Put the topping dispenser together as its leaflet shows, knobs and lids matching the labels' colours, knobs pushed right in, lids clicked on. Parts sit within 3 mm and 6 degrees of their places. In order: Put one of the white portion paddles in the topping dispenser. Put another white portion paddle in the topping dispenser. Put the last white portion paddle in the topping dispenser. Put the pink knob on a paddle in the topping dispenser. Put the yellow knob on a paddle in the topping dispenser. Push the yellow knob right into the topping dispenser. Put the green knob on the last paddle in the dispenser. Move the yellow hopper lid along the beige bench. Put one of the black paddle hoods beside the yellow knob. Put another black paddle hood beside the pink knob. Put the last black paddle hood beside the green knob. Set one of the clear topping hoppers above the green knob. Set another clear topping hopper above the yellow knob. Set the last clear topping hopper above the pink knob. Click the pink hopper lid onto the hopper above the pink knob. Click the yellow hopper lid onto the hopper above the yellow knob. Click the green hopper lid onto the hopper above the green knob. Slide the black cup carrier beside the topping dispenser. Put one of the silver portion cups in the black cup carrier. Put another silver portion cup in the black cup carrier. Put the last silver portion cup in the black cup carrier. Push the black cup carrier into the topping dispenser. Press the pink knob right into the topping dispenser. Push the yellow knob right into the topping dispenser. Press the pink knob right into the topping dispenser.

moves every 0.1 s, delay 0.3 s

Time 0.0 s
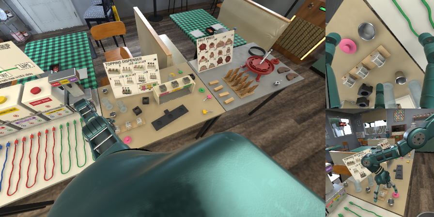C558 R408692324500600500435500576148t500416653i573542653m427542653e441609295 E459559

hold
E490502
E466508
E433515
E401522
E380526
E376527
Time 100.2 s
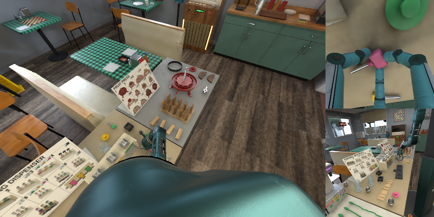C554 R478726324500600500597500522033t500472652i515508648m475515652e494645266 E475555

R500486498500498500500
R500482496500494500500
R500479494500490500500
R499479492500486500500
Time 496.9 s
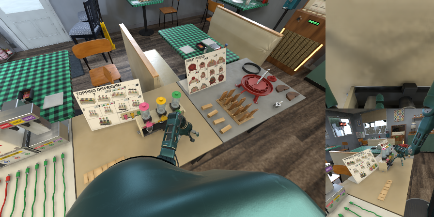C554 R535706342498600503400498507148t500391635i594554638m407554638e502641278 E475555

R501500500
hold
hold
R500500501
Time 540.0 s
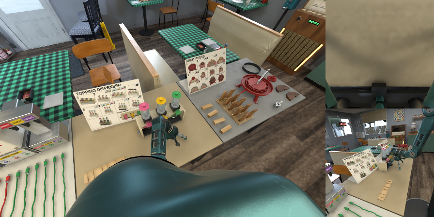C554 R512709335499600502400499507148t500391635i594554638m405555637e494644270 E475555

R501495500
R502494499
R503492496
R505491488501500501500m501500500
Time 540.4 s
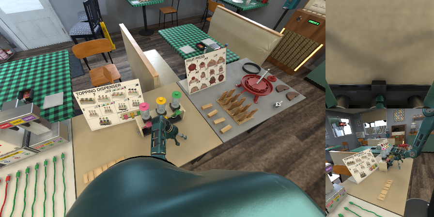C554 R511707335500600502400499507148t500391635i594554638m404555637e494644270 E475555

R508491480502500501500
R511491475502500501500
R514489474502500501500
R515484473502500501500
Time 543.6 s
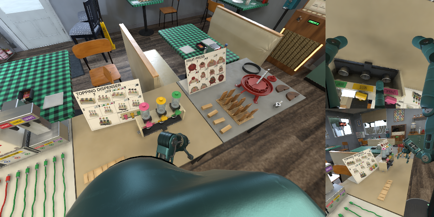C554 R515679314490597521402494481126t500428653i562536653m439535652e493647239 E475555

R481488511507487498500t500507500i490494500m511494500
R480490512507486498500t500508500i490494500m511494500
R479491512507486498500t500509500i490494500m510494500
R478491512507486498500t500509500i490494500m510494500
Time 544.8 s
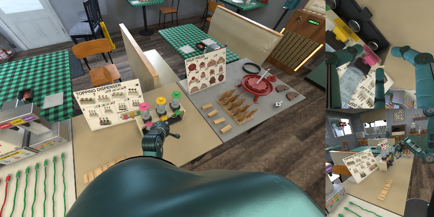C554 R490666330481589540430517430052t500459653i527516653m474515653e495647236 E475555

R488503513504495499500t500513500i495497500m504497500
R489503512504496499500t500508499i498499499m502499499
R492503510503497499500t500503498i492495497m507496497
R494504509501498499500t500503500i498499500m502499500
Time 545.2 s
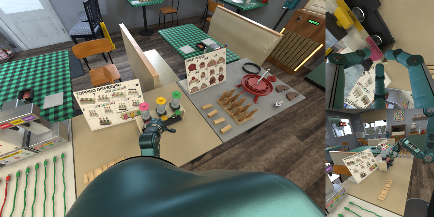C554 R484667335479588543438522425026t500474653i517510653m483510653e496647238 E475555

R496505507t500501500i498499500m501499500
R497505506t500505499i497498498m503498498
R498504504t500501500i501501500m499501500
R499502502t500501500i499499500m501499500
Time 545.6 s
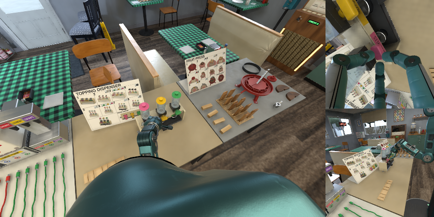C554 R481668340479587545441525423015t500481652i512507652m488507652e495647241 E475555

R500501501t500503499i496498499m504498499
Rt500507497i491495496m509495496
Rt500501501i502501501m498501501
Ri505503502
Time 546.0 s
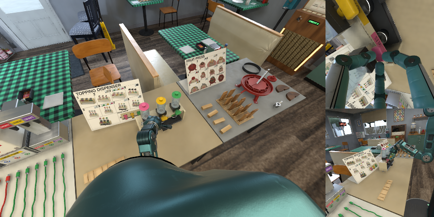C554 R480670341479587545441525423012t500483652i511507652m489507651e495647242 E475555

Rt500495502i508505503m492505503
hold
Rt500498500
hold
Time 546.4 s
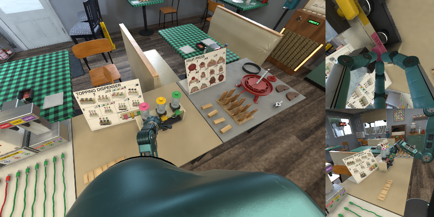C554 R480670341479587545441525423013t500484652i512507652m488507652e495647242 E475555

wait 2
R499501500
R499502500
R499502501
R499502501
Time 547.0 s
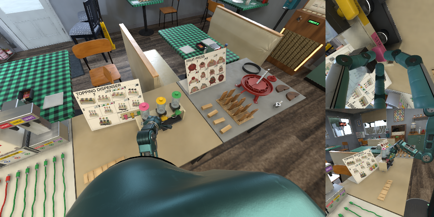C554 R480670341479587545441525423019t500482652i515509653m485509653e495647242 E475555

R499502501
R499502500
hold
R499502500
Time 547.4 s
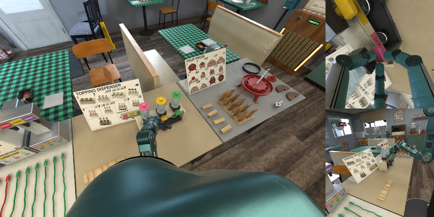C554 R480671342479587544441525423019t500482652i515509653m485509653e495647242 E475555

hold
R500502500
hold
R500501500
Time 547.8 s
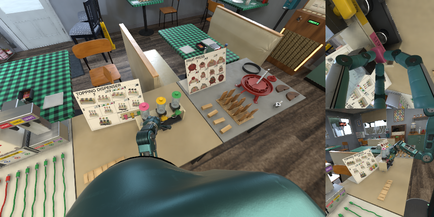C554 R479672342479587544441525423019t500482652i515509653m485509653e495647242 E475555

R499501501
R498500502
hold
R499500502
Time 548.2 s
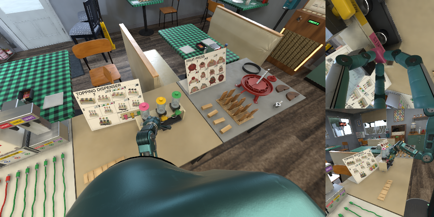C554 R479672342479587545441525423019t500482652i515509653m485509652e495647242 E475555

R499500502
hold
R499500501
R499500502
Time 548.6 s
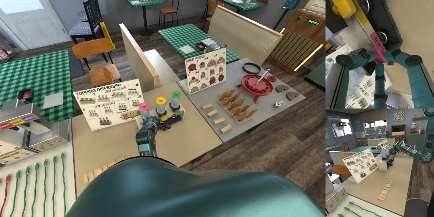C554 R479672343479587545441525423019t500482652i515509653m485509652e495648243 E475555

hold
hold
hold
hold
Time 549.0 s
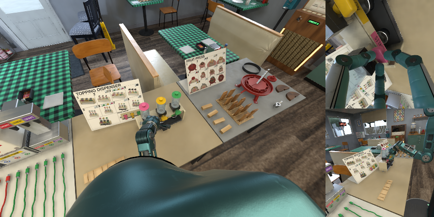C554 R479672343479587545441525423019t500482652i515509653m485509652e495648243 E475555

Ri500500499
R500500501
hold
R500500502
hold
R499501502
Ri499499500
hold
Ri498499500
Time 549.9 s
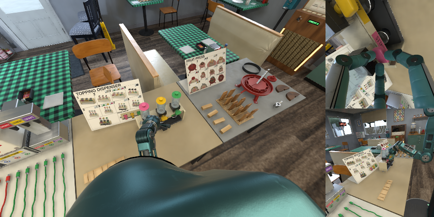C554 R479672344479587545441525423020t500482652i516509652m485509652e495648244 E475555

hold
Ri497498500
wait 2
R499500501
R499500501i497498499
R499499501
R500499500
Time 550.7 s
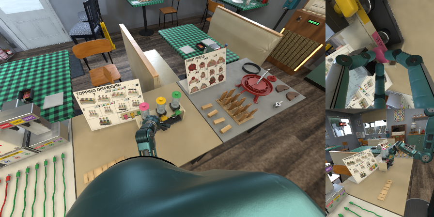C554 R478672344479587544441525423020t500482653i516509653m485509652e495648244 E475555

R500499500
R500499500
R501497499
R502495498i497498498
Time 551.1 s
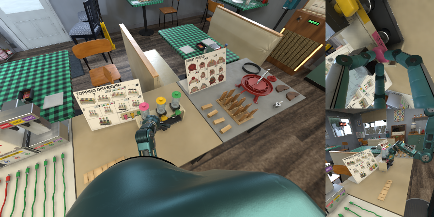C554 R478672344479587544441525423019t500482653i516509653m485509652e495648244 E475555

R503494497
R506494496i499500499
R512495498i502501501
R517496501
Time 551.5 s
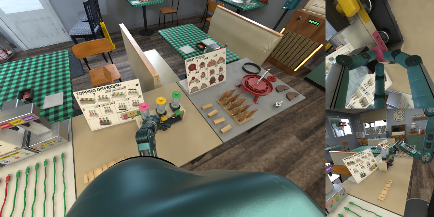C554 R479670343479587545441525423018t500482653i514508652m485509652e495648244 E475555

R523497505
R527497507501500500500
R526499509
R523500509
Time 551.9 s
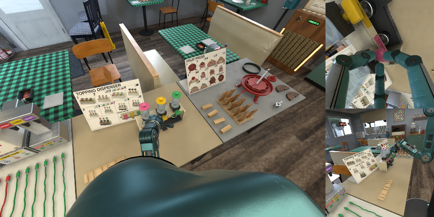C554 R484668342479587544441525423018t500482652i514508652m485509652e495648243 E475555

R521502510
R519502510
R517502510
R515501510
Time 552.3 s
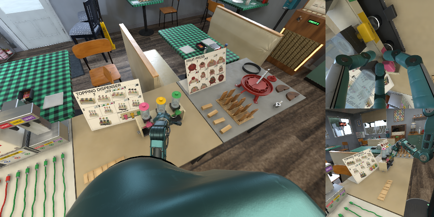C554 R494668346478587545441525423019t500482652i515509652m485509652e494648246 E475555

R510502509
R504503506
R500503504
R500502502
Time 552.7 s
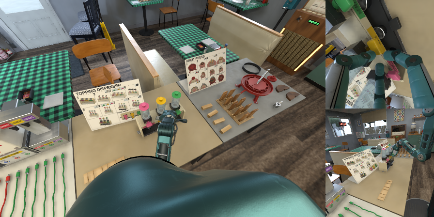C554 R502669350478587545441525423019t500482652i515509652m485509652e495647250 E475555

hold
hold
hold
R500501500
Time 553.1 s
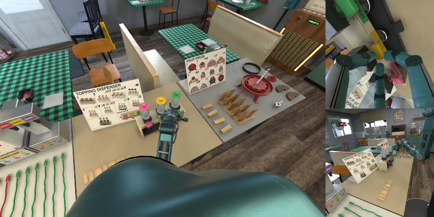C554 R503670352478587545441525423019t500482652i515509652m485509652e495647252 E475555

R501502501
R501502501
R501502501
R501502502
R501502502
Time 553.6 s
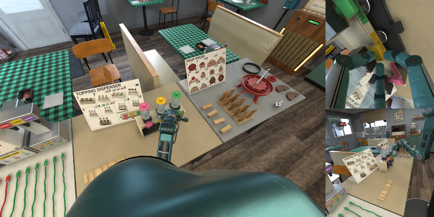C554 R503670353479587545441525423019t500482652i515509652m485509652e495647252 E475555

R500502502
R500502501
hold
R500501500
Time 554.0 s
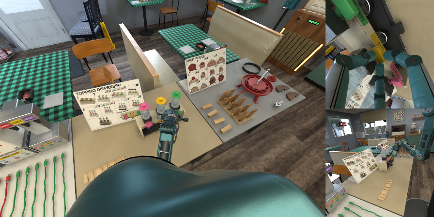C554 R504671353478587545441525423019t500482652i515509652m485509652e495647252 E475555

R499502500
hold
R499501501
R499500502
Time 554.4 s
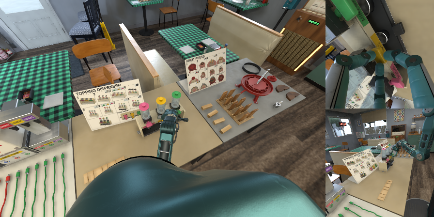C554 R504672354479587545441525423019t500482652i515509652m485509652e495647252 E475555

hold
R499500502
R499500502
R499500502
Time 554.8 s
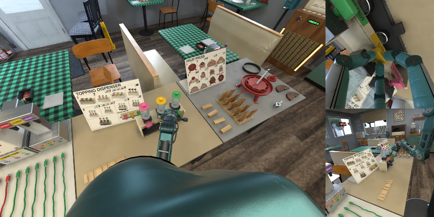C554 R503672354479587545441525423019t500482652i515509652m485509652e495647253 E475555

R499499502
R499499502
hold
hold
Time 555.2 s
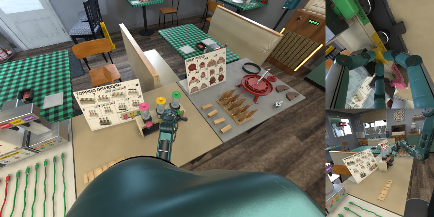C554 R503672355478587545441525423019t500482652i515509652m485509652e495647253 E475555

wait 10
Ri499499499
hold
hold
hold
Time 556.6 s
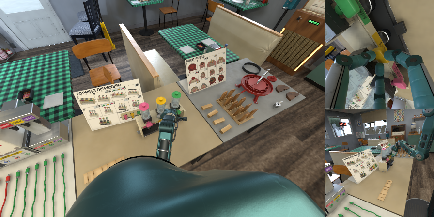C554 R503672355479587545441525423019t500482652i516509653m485509652e495647254 E475555

hold
hold
hold
hold
hold
hold
hold
Ri499499500
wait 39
R499500501
hold
R499500502i498499500
hold
R500500502
hold
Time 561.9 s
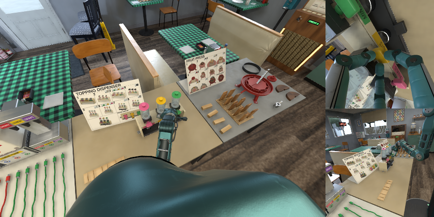C554 R502672355479587545441525423019t500482652i516509653m485509652e495647254 E475555

hold
R500500501
R500500500
R500500499i496498498
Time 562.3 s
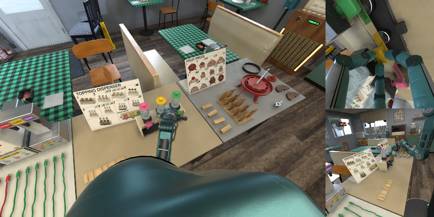C554 R503672356479587545441525423020t500482652i517510653m485509652e495647255 E475555

R500500499
R500500499
R500499499
R501499498
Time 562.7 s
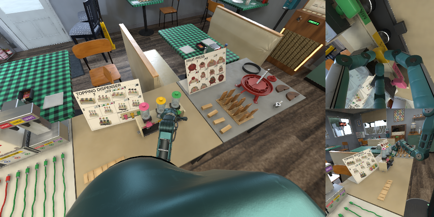C554 R503672355479587545441525423019t500482652i516509653m485509652e495647254 E475555

hold
Ri499500500
R500501501i502501501
hold
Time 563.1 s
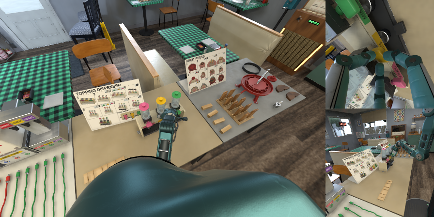C554 R503671354479587545441525423018t500482652i514508652m485509652e495647253 E475555

R500501501
R500501501
R500501501
hold
